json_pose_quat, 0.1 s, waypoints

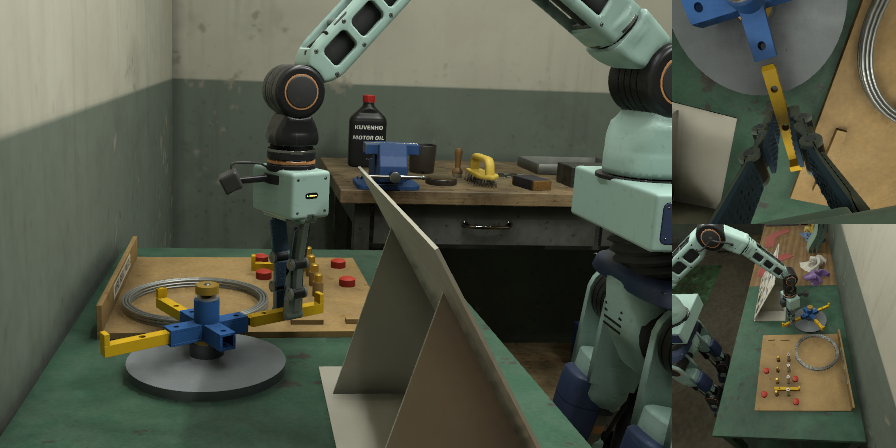R 579 120 921, 0 0 -100, 51 -86 0, 13. Base. Camera 640 1147 1249, -12 -97 -21, -99 11 4
{"arm": {"position": [0.579, 0.120, 0.921], "rotation": [0.000, -0.964, -0.265, -0.001], "gripper": 0.013}, "base": [0.000, 0.000, 0.000]}

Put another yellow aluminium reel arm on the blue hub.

{"arm": {"position": [0.584, 0.123, 0.921], "gripper": 0.007}}
